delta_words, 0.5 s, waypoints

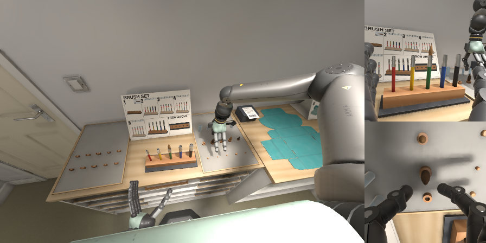R 198 619 431, 0 100 0, 15 0 -99, 32, tips 0 -26 145, 23 102 130, 0 24 147, -23 101 130. L -124 537 122, 19 -31 93, 98 0 -20, 126, tips 0 76 145, 23 -74 147, 0 -74 147, -23 -74 147. Base. Head -8 48. Camera 700, 0 74 67, 100 0 0

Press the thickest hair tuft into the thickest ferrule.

R right 1 down 42 near 1 tipaway 0 close 1t500500500i500500500m500500500r500502498 L right 0t500500500i500499500m500500500r500500500 B500500500
